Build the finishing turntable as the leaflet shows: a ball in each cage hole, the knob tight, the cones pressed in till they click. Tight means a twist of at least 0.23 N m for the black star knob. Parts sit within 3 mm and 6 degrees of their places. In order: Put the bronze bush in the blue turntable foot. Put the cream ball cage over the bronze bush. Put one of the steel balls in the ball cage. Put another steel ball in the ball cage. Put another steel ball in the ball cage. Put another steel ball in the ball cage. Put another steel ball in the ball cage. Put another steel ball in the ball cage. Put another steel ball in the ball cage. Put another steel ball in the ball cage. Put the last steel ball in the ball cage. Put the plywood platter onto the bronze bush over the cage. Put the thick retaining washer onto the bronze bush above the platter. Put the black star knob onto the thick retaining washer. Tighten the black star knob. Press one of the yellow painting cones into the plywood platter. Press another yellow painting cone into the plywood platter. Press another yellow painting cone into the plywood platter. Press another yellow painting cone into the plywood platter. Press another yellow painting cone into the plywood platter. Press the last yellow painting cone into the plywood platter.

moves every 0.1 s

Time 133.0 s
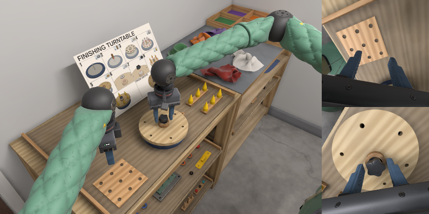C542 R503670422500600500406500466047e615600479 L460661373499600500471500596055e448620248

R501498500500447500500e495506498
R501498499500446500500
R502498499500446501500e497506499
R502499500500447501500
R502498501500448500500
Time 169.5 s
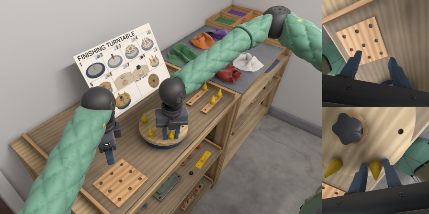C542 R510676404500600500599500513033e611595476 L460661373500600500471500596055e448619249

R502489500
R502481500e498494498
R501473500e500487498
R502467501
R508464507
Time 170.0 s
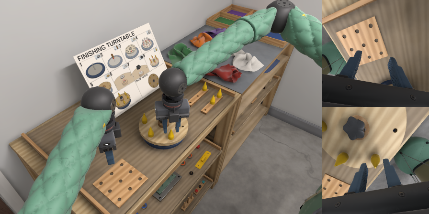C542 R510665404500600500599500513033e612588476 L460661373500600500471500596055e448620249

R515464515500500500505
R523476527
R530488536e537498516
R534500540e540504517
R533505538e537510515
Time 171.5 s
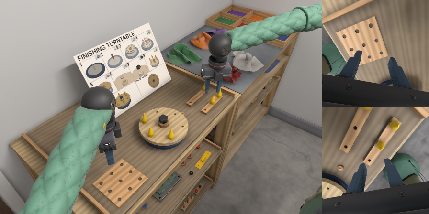C542 R556666461500600500599500513038e678593492 L460661373500600500471500596055e448620248

R513517513
R505511504
hold
R501500499
hold
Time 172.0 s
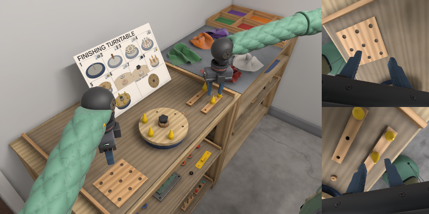C542 R559672465500600500599500513038e681596492 L460661373500600500471500596055e448620248

hold
R501509500
R501520501e491509501
R501525500
R501521500
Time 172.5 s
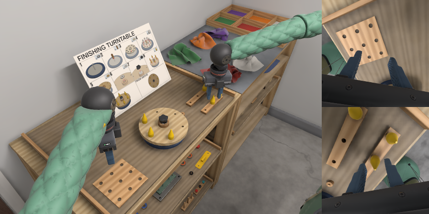C542 R559679465500600500599500513038e680599493 L460661373500600500471500596055e448620248

R501516500
R501510500
hold
hold
R501498500500500501462
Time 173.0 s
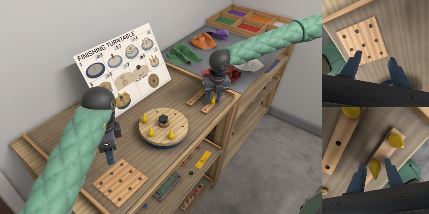C542 R559685465500600500599500513038e679602493 L460661373500600500471500596055e448620248

hold
hold
hold
hold
hold
R502498499
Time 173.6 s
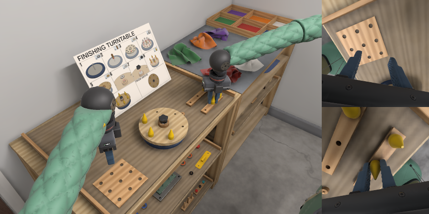C542 R559685465500600500599500513021e680602493 L460661373500600500471500596055e448620248

R502491499
R499483499
R488477494
R476475489e467489499
R464478485e454490498
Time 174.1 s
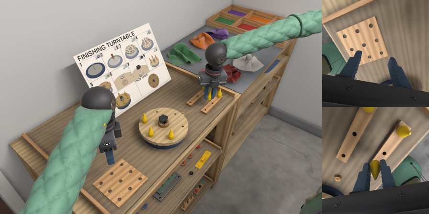C542 R551675462500600500599500513021e674598493 L460661373500600500471500596055e448620248

R459483483e452493497
R457487482e449497495
R457488482e448498493
R458488482e448499491
R458488482e451500490
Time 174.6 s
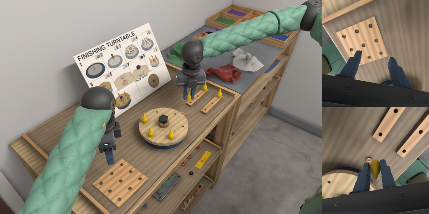C542 R527668452500600500599500513021e649594490 L460661373500600500471500596055e448620248

R457488481e450501488
R456489481e450501486
R456490482e448501483
R457492482e451502482
R463499484e456506483
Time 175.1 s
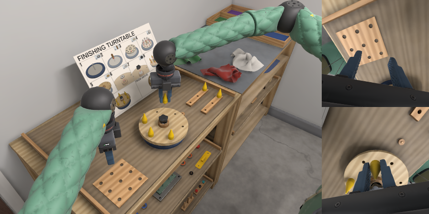C542 R502664442500600500599500513021e624592482 L460661373500600500471500596055e448620248

R471507487
R484509493
R496507498
R502503500
hold
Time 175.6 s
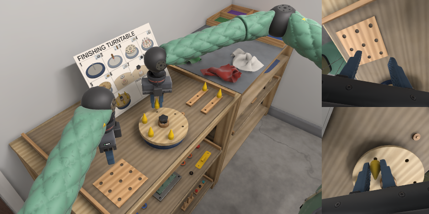C542 R496668440500600500599500513021e616595479 L460661373500600500471500596055e448619249

hold
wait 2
R501499500
hold
R501499500
hold
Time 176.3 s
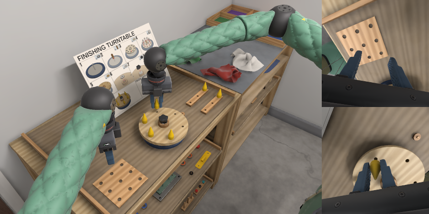C542 R496669440500600500599500513021e616595479 L460661373500600500471500596055e448619248

R501498500
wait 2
R502506500
R502512500
R502512500
R501507500
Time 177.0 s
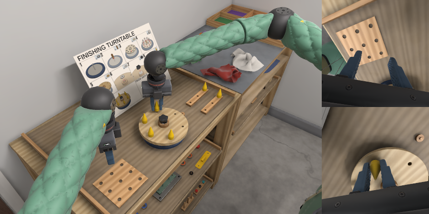C542 R496673440500600500599500513021e616597479 L460661373500600500471500596055e448619248

R501507500
R502508500
R502505500
hold
hold
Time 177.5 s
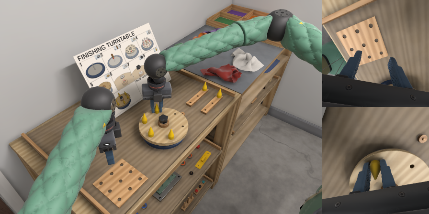C542 R496675440500600500599500513021e615599479 L460661373500600500471500596055e448619248

R501500500
R501499500500500500514
R502499500500500500512e494501497
hold
hold
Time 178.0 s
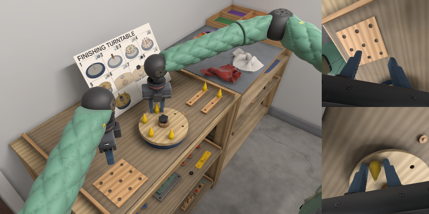C542 R496676440500600500599500513033e615598479 L460661373500600500471500596055e448620249

R501496500
R501489500
R502481500
R502473500
R503467500
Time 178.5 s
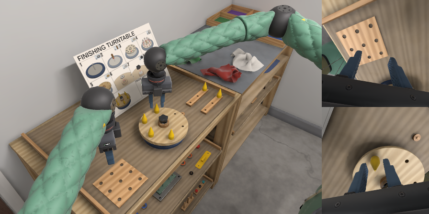C542 R496667440500600500599500513033e616595479 L460661373500600500471500596055e448620248

R508463505e502485499
R516465513500500500505e511485503
R526475522e521492508
R535489528e530500512
R539499532e532506513
